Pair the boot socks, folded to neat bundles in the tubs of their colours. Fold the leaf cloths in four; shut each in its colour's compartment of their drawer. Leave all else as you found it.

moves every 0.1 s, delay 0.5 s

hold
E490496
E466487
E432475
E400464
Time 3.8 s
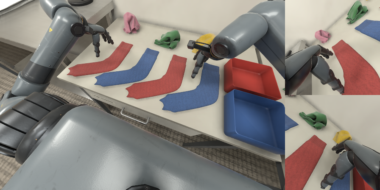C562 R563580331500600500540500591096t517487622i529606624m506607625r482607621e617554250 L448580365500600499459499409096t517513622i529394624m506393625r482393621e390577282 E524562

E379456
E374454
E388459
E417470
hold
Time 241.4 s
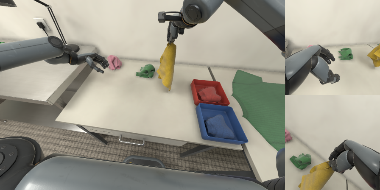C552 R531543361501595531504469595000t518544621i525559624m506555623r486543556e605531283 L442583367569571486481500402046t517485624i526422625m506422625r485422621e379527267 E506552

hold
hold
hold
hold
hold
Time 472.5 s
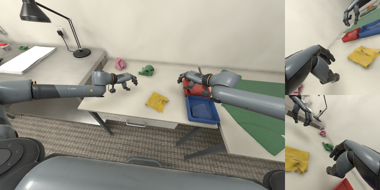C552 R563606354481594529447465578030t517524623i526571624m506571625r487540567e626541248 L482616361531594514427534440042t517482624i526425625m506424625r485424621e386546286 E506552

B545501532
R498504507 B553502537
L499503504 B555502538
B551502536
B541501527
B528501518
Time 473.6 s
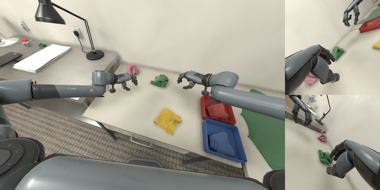C552 R563606354481594528447466578031t517524623i526571624m506571625r487540567e626541247 L481617360531594514427533440042t517482624i526425625m506424625r485424621e386546285 E506552

hold
hold
hold
hold
hold
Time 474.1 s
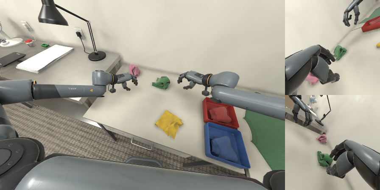C552 R563606355481594529447465578031t517524623i526571624m506571625r487540567e625541249 L482616361531594515427534440042t517482624i526425625m506424625r485424621e386546287 E506552

L507502506499498501500t500501500i500499500m500499500r500499500
L515504512499495502500t500502500i500497500m500497500r500497500
L523506518499493502500t500502500
L528508522499492503500t500502500
L530509524498491504500t500503500i500498500m500498500r500498500
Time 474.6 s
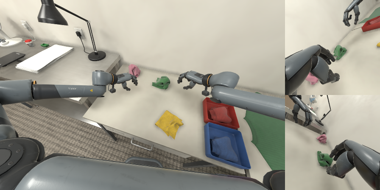C552 R563606354481594529447465578031t517524623i526571624m506571625r487540567e626541248 L482616361531594515427534440042t517482624i526425625m506424625r485424621e386546286 E506552

L530510524498490504500i500498500r500498500
L529511523499490503500t500503500i500497500m500497500r500497500
L528512523499491503500
L528513524499491504500t500502500i500498500
L530513525499491504500
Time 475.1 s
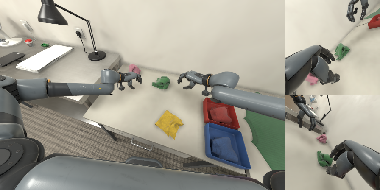C552 R563606354481594529447465578031t517524623i526571624m506571625r487540567e626541248 L490619368527595515432530433046t517484624i526422625m506421625r485421621e393552294 E506552

L532514526498491504500e546509519
L532515527498491504500e551508517
L529516525498491505500e551509512
L524519521498491505500e548511506
L515521513498492503500e537511502
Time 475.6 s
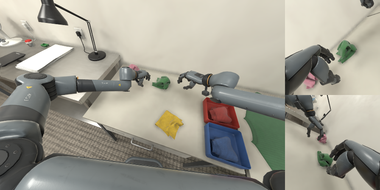C552 R563606354481594529447465578031t517524623i526571624m506571625r487540567e626541248 L506626381518597515443523421053t517488624i527419625m506418625r484418621e411560306 E506552

L509521507499494502500
L503520504
L501517502500499501500
L500510501
hold
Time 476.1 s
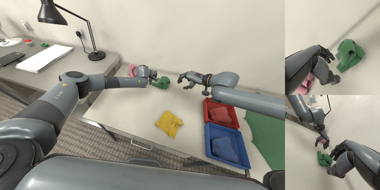C552 R563606354481594529447465578031t517524623i526571624m506571625r487540567e625541248 L521635393508599512455514412054t517488624i527418625m506418625r484418621e436565313 E506552

hold
hold
L499502500
L500505501
L500506500
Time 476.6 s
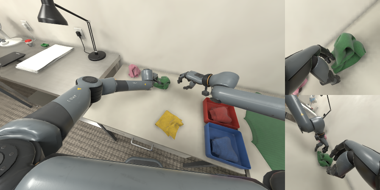C552 R563606354481594529447465578031t517524623i526571624m506571625r487540567e626541248 L524644396505599510459511409054t517488624i527418625m506418625r484418621e446570312 E506552

L501504500
L500503500
hold
hold
hold
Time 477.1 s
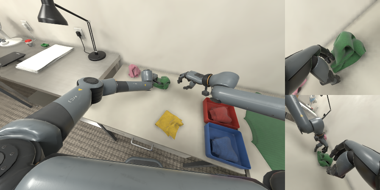C552 R563606354481594529447465578031t517524623i526571624m506571625r487540567e626541248 L523646396505599511460512409054t517488624i527418625m506418625r484418621e446571312 E506552

L500502500t500495500i500505500m500505500r500505500
L500502500500499500500t501490500m500503500r501506500
Lt502477497i499512499m500506499
Lt503465490i499518496m500510497r500505500
Lt500505500i500499500m500501500r500499500
hold
Lr500498500
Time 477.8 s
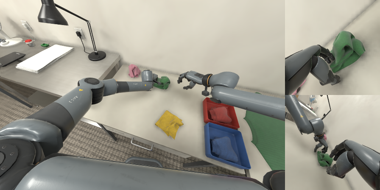C552 R563606354481594529447465578031t517524623i526571624m506571625r487540567e626541248 L523646396505599510459511409053t516488623i527419625m506419625r484419621e447572312 E506552

L499500500
Lt499505501
hold
Lt499497501i500504500m500505500r500505500
hold
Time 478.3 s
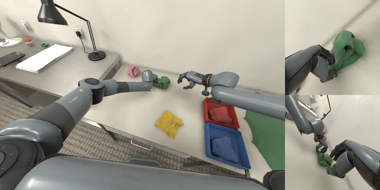C552 R563606354481594529447465578031t517524623i526571624m506571625r487540567e626541248 L523647396505599510460511409032t517475622i526427624m506425624r485424621e447572311 E506552

Lt500496500i500504500
Lt500491498i500504499m500502499r500505500
Lt501481496i499509499m500504499r500505500
L500502501t502478495i499511498m500506499
Lt502480494i499511498m500507499r500503500
Lt503476489i499516495m500510497r500504500
